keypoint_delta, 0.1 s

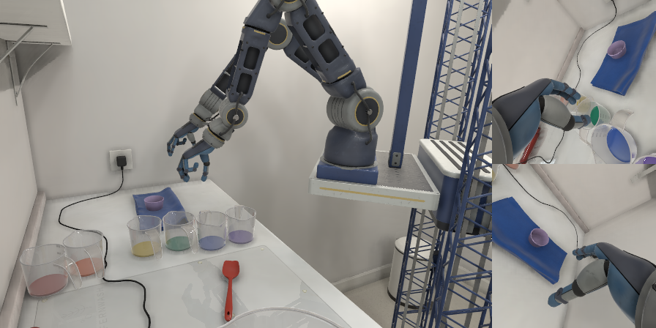R -225 304 1192, -2 100 8, -97 0 -23, 81, tips 12 -9 104, 20 88 105, 5 88 105, -8 34 55. L -139 301 898, -1 100 0, 100 1 1, 33, tips 13 -17 105, 20 -62 105, 5 -62 105, -9 -34 55. Camera 494, 1 28 96, 100 -2 0

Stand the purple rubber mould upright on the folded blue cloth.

R503498504501500500501501500t500499500i500500500m500501500r500500500 L500500500504500500495500500t500500500i500500500m500500500r500500500
